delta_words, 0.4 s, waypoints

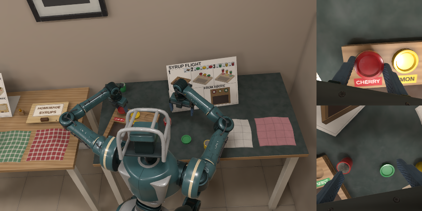R 0 1400 1148, 0 100 0, 93 0 -38, 110. L -369 1480 1262, 7 99 10, 85 0 -53, 57. Base. Camera 1547, -7 76 65, 100 10 0

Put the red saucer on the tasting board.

R right 0 L left 8 down 14 near 7 tipaway 0 close 4 B500500500
